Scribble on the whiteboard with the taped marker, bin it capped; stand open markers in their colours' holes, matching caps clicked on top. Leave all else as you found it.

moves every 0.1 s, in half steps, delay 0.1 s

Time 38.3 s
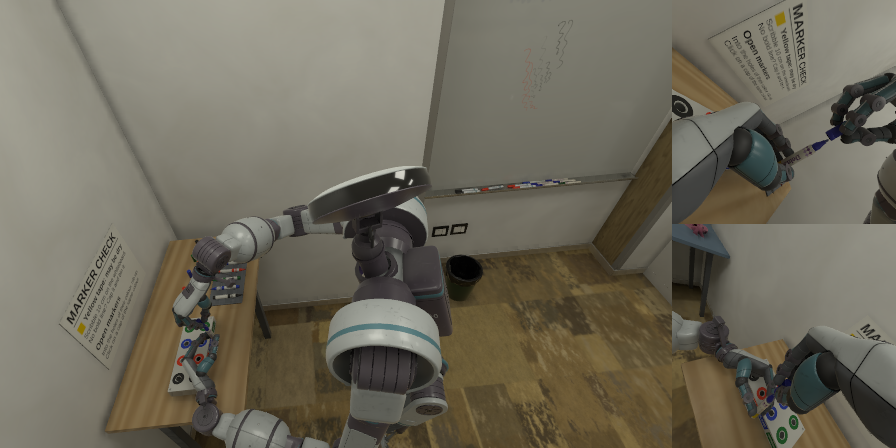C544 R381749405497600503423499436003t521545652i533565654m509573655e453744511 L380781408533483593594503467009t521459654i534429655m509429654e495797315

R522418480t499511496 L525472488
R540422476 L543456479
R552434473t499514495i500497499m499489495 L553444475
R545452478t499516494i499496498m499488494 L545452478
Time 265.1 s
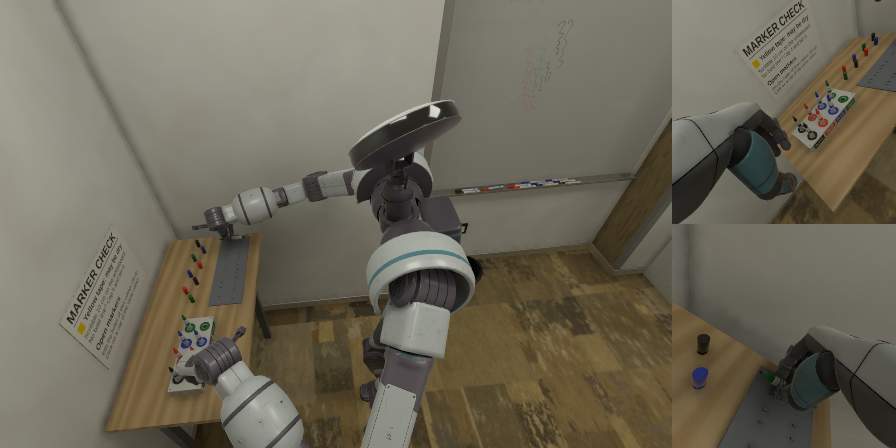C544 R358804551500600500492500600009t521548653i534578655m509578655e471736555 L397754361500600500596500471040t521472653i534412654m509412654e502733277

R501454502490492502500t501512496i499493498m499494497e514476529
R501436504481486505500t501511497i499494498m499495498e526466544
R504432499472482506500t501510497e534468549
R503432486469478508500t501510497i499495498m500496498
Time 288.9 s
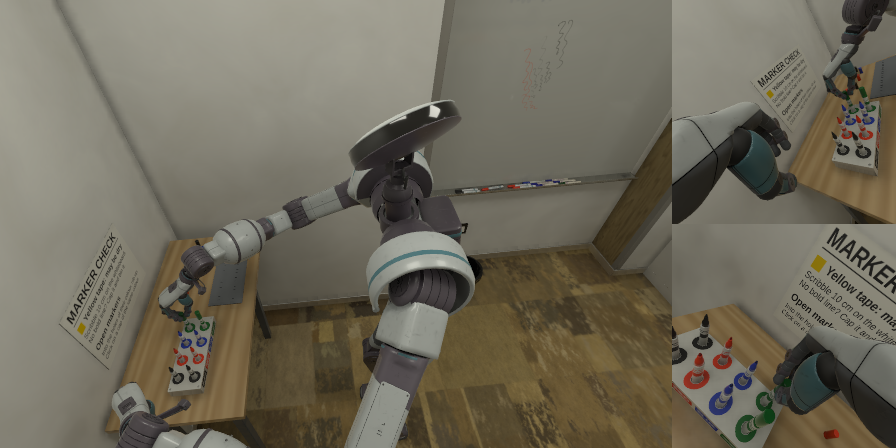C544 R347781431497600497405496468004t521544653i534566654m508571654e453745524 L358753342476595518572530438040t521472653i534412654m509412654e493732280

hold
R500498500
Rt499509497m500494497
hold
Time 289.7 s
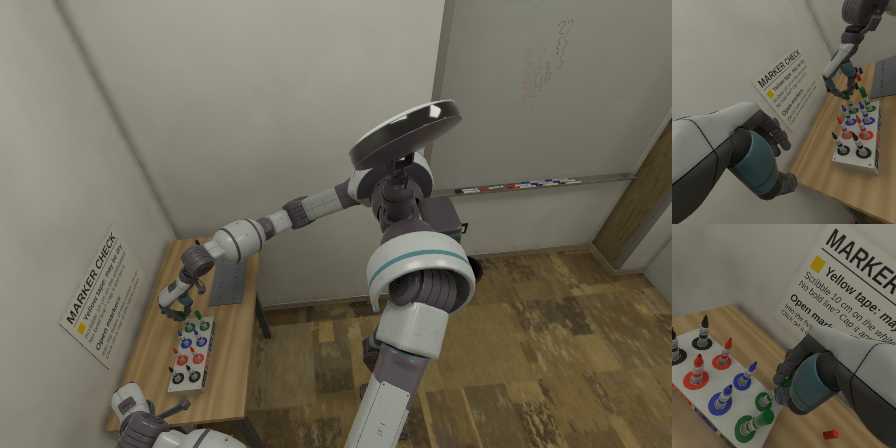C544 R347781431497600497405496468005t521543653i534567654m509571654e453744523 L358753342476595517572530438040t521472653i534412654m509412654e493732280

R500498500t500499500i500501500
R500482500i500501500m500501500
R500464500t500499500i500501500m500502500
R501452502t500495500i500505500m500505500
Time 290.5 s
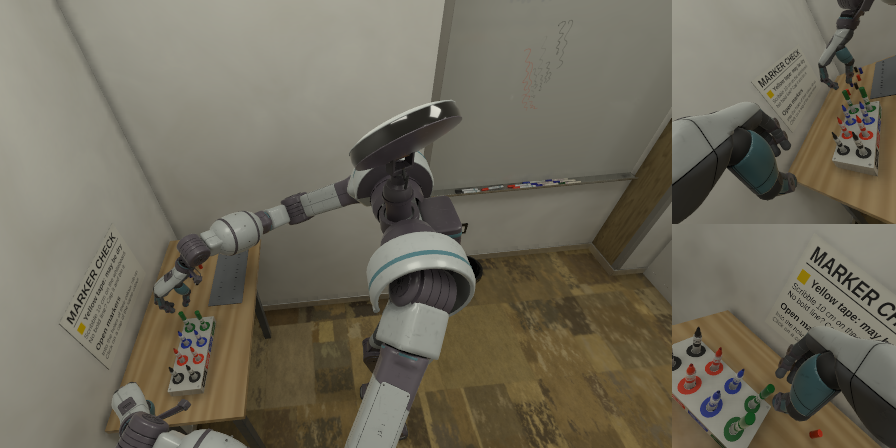C544 R346769436497600498405496469030t521532653i534582655m509584654e451741526 L358753342476595518572530438040t521472653i534412654m509412654e493732280

R475510596t500494500m500505500
R476524597499504498500t500498500
R475528596499506498500i500501500
R474528594502506499500
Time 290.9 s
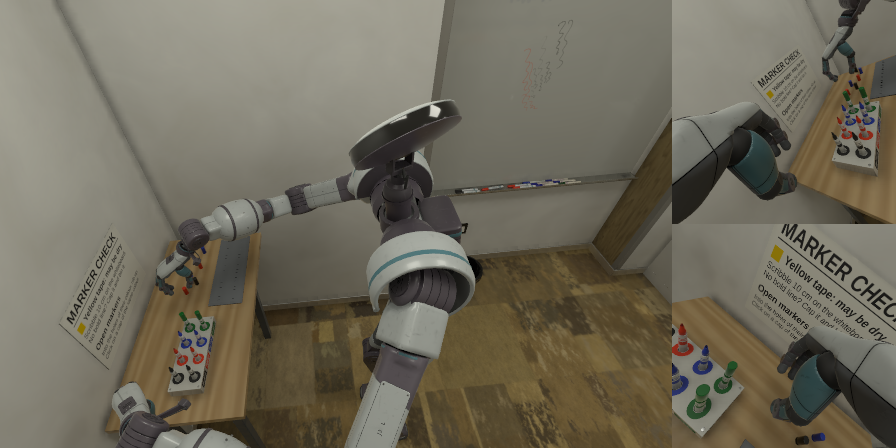C544 R341771457498600498404498472044t521525653i534590655m509590654e454737536 L358753342476595518572530438040t521472653i534412654m509412654e493732280

R477532595502506499500
R476532593502506499500
R475532596502506499500
R476532593500506500500e513488527
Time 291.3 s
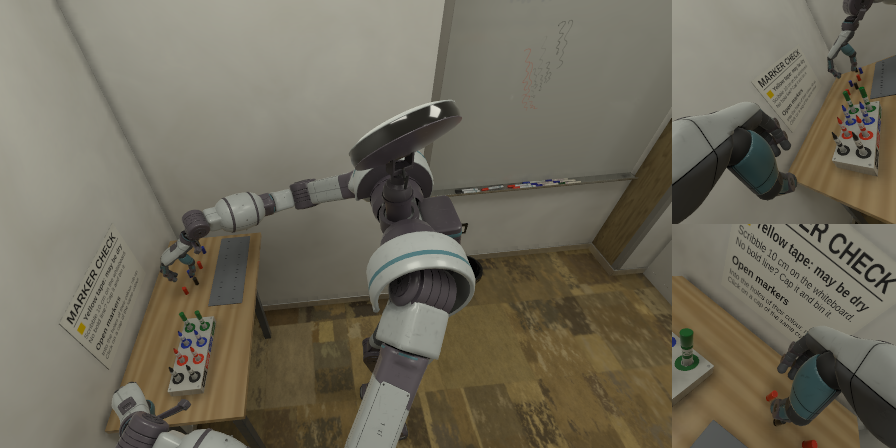C544 R335778477499600499403499476044t521525653i534590655m509590654e459736542 L358753342476595518572530438040t521472653i534412654m509412654e493732280

R476534593500506500500
R479542588502506499500
R480548581502506499500
R486546557
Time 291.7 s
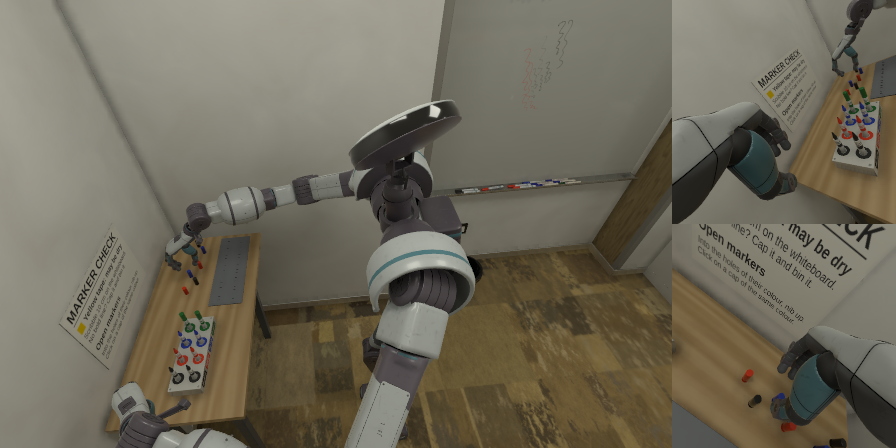C544 R330787497500600499402500480044t521525653i534590655m509590654e461734547 L358753342476595517572530438040t521472653i534412654m509412654e493732280

R492534533501502502500
R498520511
R501506502
hold
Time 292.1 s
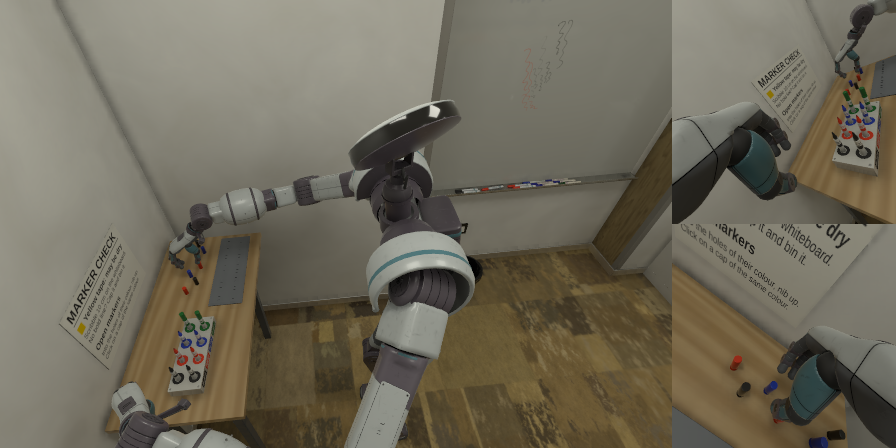C544 R328793504500600500402500482044t521525653i534590655m509590654e462735547 L358753342476595517572530438040t521472653i534412654m509412654e493732280

R500500500
R497504499t500502500i500498500m500498500
R488520496t500505500i500495500m500495500
R477536492
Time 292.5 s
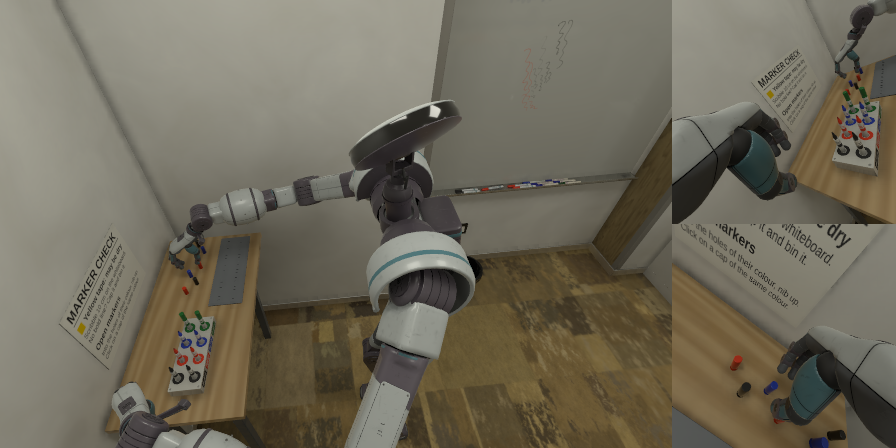C544 R328793503500600500402500482043t521526653i534589655m509589654e462735547 L358753342476595517572530438040t521472653i534412654m509412654e493732280

R482548492t500504500i500495500m500495500
R490548495t500503500i500495500m500495500
R497540499t500503500i500495500m500495500
R500528500t500504500i500495500m500495500
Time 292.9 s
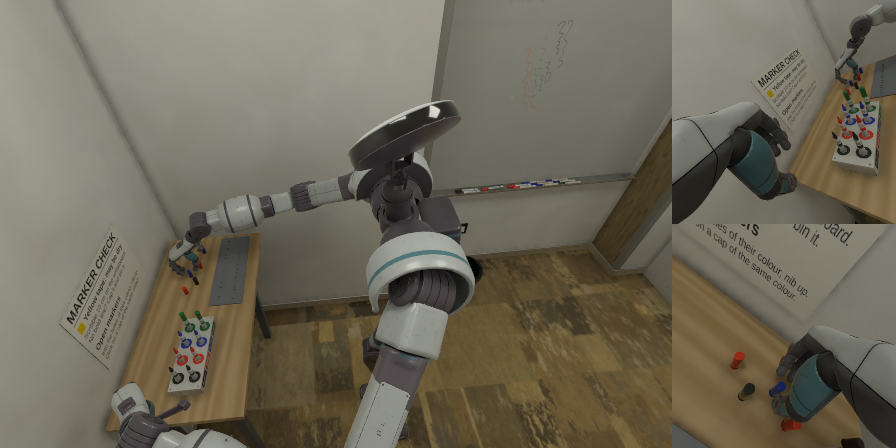C544 R324803502500600500402500482031t521531653i534583655m509583655e459738541 L358753342476595517572530438040t521472653i534412654m509412654e493732280

R501514502t500504500i500495500m500495500
Rt500504500i500495500m500495500
R500502500t500504500i500495500m500495500
Rt500504500i500495500m500495500
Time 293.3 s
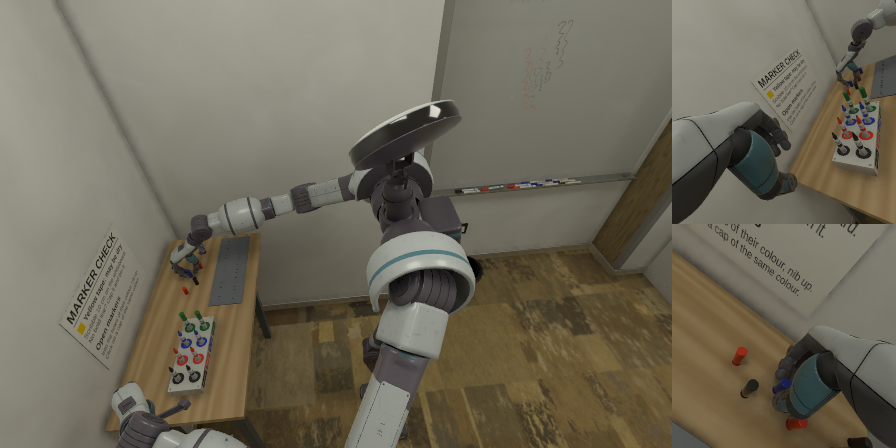C544 R325806502500600500402500482021t522536653i534577655m509577655e459739540 L358753342476595517572530438040t521472653i534412654m509412654e493732280

Rt500504500i500495500m500495500
Rt500504500i500494500m500495500
Rt500504500i500494500m500495500
Rt500504500i500494500m500495500
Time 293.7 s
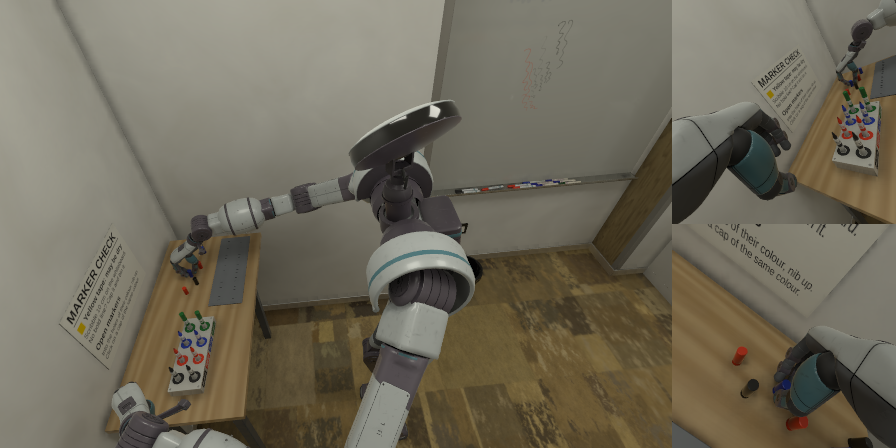C544 R325806502500600500402500482010t522540653i534570655m509571655e459739540 L358753342476595517572530438040t521472653i534412654m509412654e493732280

R500498500t500501500i499498500m500499500
R500490500t500505499i499498499m500498499
R500480500t500509497i499497498m500497497
R500464500t501512496i499495497m500496497
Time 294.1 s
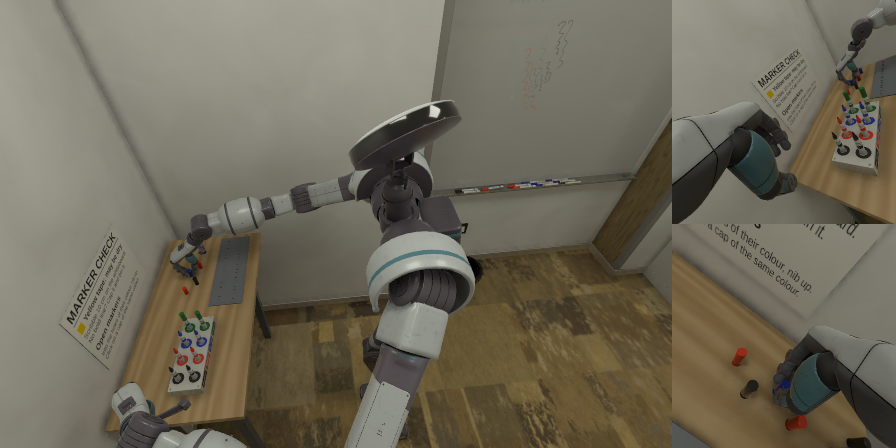C544 R325805502500600500402500482008t522541654i534568655m509569655e459739540 L358753342476595518572530438040t521472653i534412654m509412654e493732280

R501448497t501510497i499495498
R506426487t500510498i499494499m500494498e495474521
R512414471499498498500
R523420448499496498500
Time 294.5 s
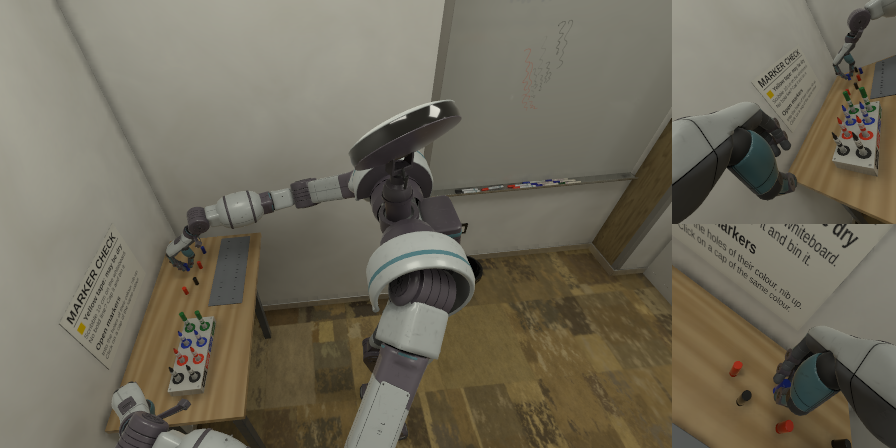C544 R326792500499600500402499482005t522543653i534567655m509570654e459736543 L358753342476595518572530438040t521472653i534412654m509412654e493732280

R532440423499496498500
R538456410500496500500
R538460406500494500500
R540462405
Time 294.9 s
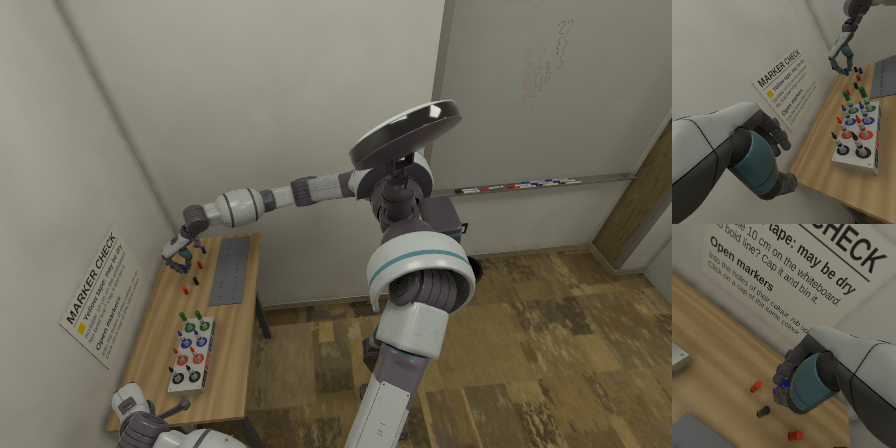C544 R333779484499600500402499479005t522542653i534567655m509569655e459734545 L358753342476595518572530438040t521472653i534412654m509412654e493732280

R541464407499496498500e487502484
R541466407499494498500
R539464407
R540466405499496498500
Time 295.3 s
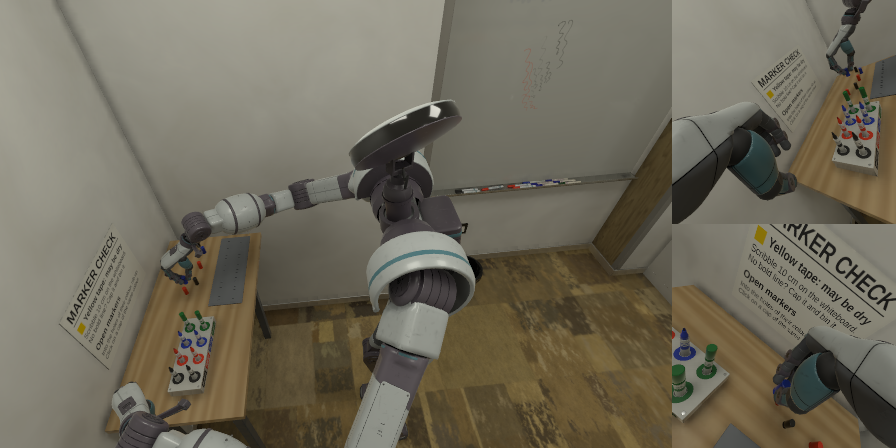C544 R342771464499600500403499475005t522542653i534567655m509569655e457735541 L358753342476595517572530438040t521472653i534412654m509412654e493732280

R540470405501494497500
R541480402t501511497i498496498
R541488402500496500500
R543496402500494500500e481514458
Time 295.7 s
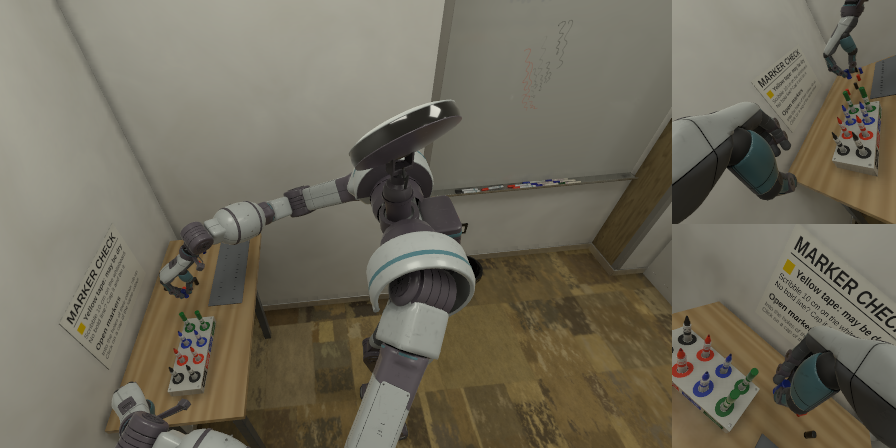C544 R351765443500600500404500472005t522542653i534567655m509569655e453738533 L358753342476595517572530438040t521472653i534412654m509412654e493732280

R543500402e482512453
R542510404499496498500
R540518409499496498500
R527532442500496500500
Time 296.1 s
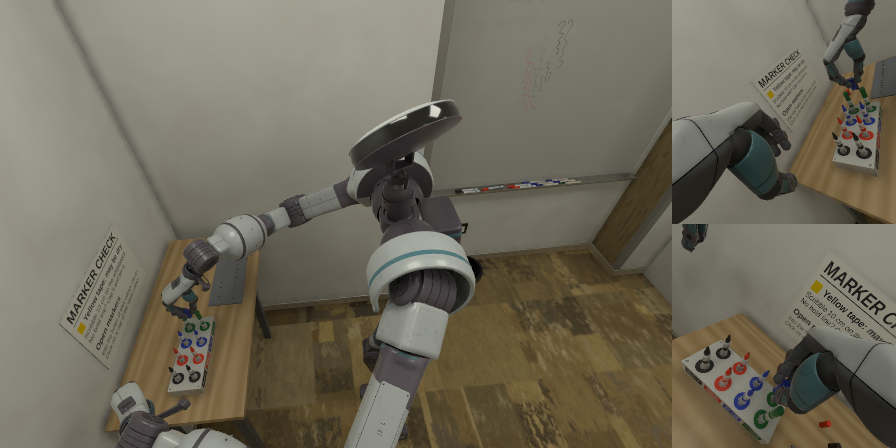C544 R360766422500600500405500469005t522543653i534568655m509569655e450741523 L358753342475595517572530438040t521472653i534412654m509412654e493732280

R509534475
R501522497
hold
R501502502
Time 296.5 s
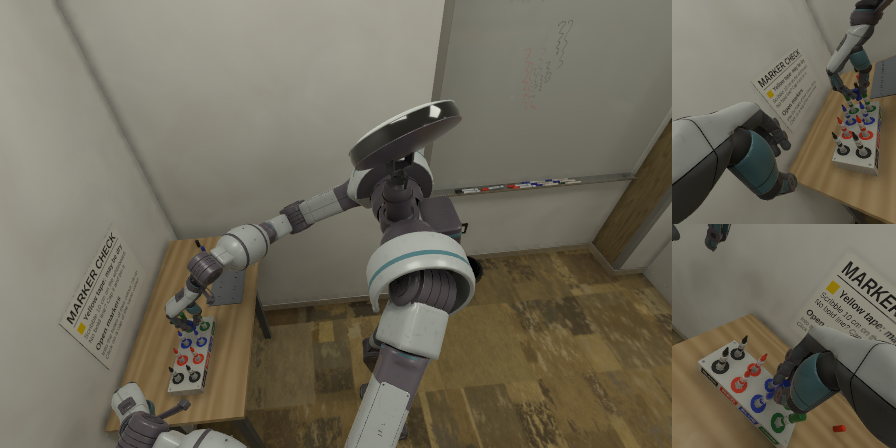C544 R363772416500600500405500468005t522543653i534568655m509569655e451745518 L358753342476595517572530438040t521472653i534412654m509412654e493732280

hold
hold
hold
R498504501498500501500
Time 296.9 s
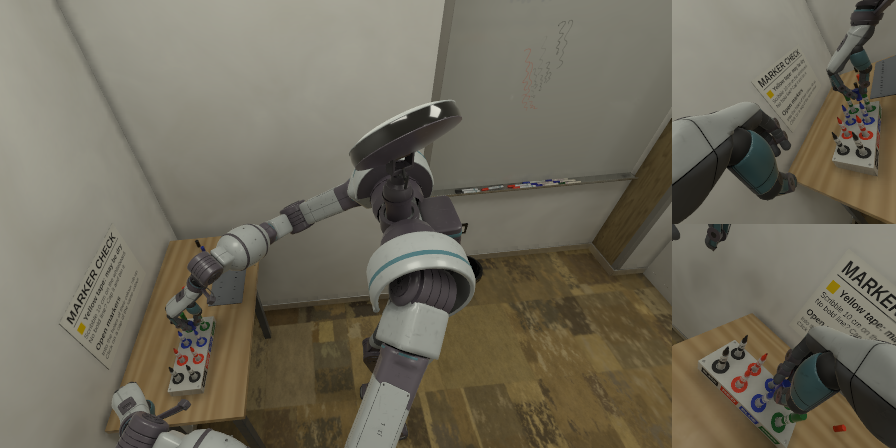C544 R363772416500600500405500468005t522543653i534568655m509569655e451745518 L358753342476595518572530438040t521472653i534412654m509412654e493732280

R496508500496500501500
R497518499496500501500
R498524501
R500530500
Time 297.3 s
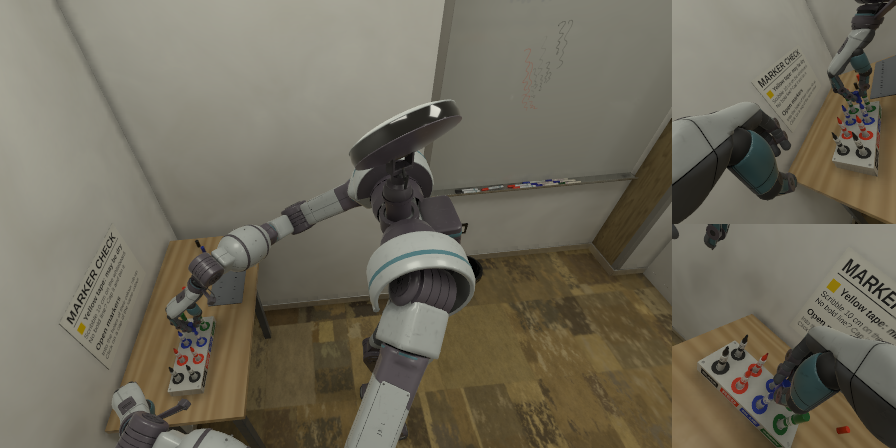C544 R362775416499600498405499468005t522543653i534568655m509569655e452746518 L358753342476595517572530438040t521472653i534412654m509412654e493732280

R500528500
R500524500
R500520500
R500514500
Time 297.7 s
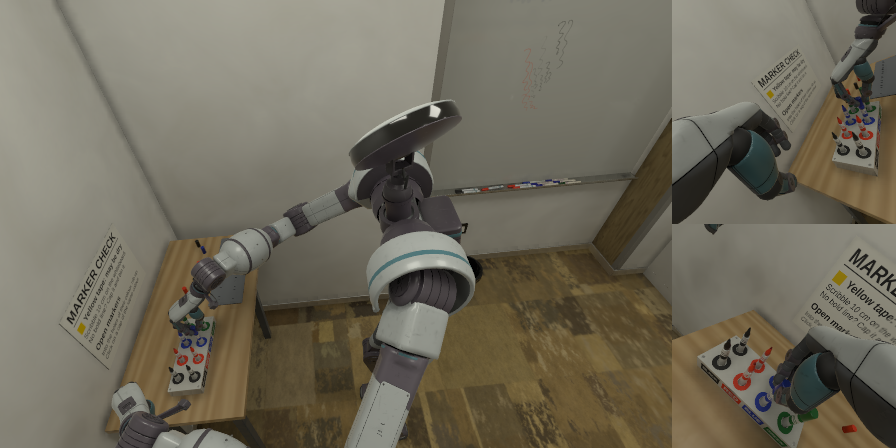C544 R362780416499600498405498468005t522543653i534568655m509569655e454748518 L358753342476595517572530438040t521472653i534412654m509412654e493732280

R500510500
hold
hold
R500498500
